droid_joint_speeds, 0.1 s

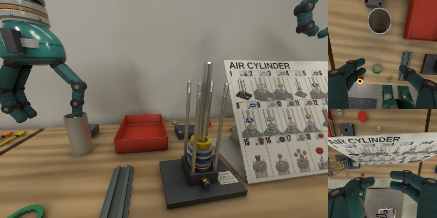R joints 114 86 -90 90 -68 99 -62, 442 -378 306, 0 0 -100, 0 -100 0, 29, tips 0 -24 129, 12 22 130, -12 22 130. L joints 100 60 -84 98 -77 83 -32, 468 171 162, -1 -1 -100, 0 -100 1, 74, tips 0 46 145, 12 -45 147, -12 -45 147. Torso joints 487. Base. Head -9 17. Camera 200 -14 239, 94 -14 -30, -15 -99 0

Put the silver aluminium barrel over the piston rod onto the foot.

[0.00, 0.00, 0.00, 0.01, 0.00, 0.00, 0.01, 0.77, 0.000, 0.000, 0.000, 0.000, 0.000, 0.000, 0.000, 0.000, 0.000, -0.08, -0.02, -0.02, -0.01, -0.07, -0.07, -0.01, 0.41, 0.000, 0.000, 0.000, 0.000, 0.000, 0.000, 0.000, 0.000, 0.000, 0.000, 0.000, 0.000, 0.00, 0.00, 0.00]
